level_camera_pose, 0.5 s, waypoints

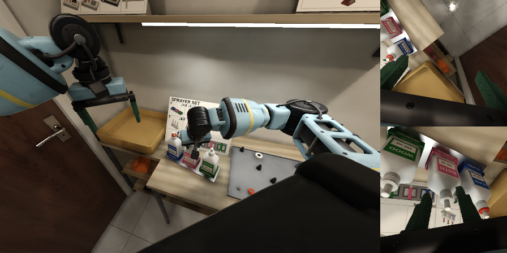R 13 435 381, -6 94 34, -99 -1 -17, 40. L -219 234 297, 0 100 0, -93 0 -37, 110. Base. Camera 639, 0 65 76, 100 0 0
R503609345494594534401499483040 L445559324500600500407500463110 B500500500

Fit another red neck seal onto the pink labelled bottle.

R544630325498599512401500484040
